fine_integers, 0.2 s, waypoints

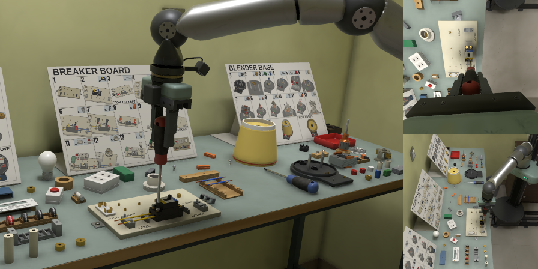R 732 96 198, 0 0 -100, -72 70 0, 32. Camera 601 1122 500, 5 -96 -27, -99 -7 9
73175,9603,19765,12199,-28942,35,3207

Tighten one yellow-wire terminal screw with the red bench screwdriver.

73112,9435,19920,12581,-28778,-116,46
